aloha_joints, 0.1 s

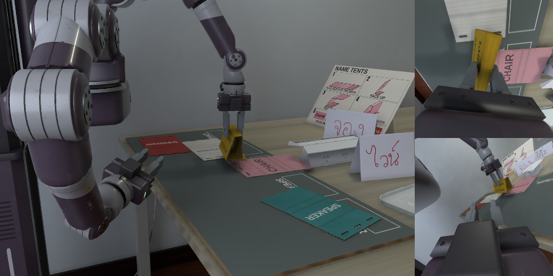R joints 102 89 23 107 -148 -67 1, 177 -173 124, 66 72 18, 73 -58 -36, 30. L joints -20 42 27 79 1 31 -84, 472 40 109, 0 0 -100, 97 -23 0, 31. Torso joints 732. Base. Camera 29 -977 400, 32 91 -27, 94 -33 0
[-0.342, 0.738, 0.472, 1.385, 0.009, 0.548, -1.469, 0.33, 1.789, 1.559, 0.398, 1.872, -2.576, -1.161, 0.019, 0.32, 0.732, 0.000, 0.000, 0.000]

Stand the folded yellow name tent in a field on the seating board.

[-0.250, 0.785, 0.444, 1.325, -0.002, 0.584, -1.473, 0.31, 1.781, 1.556, 0.407, 1.859, -2.600, -1.161, -0.126, 0.32, 0.732, 0.000, 0.000, 0.000]
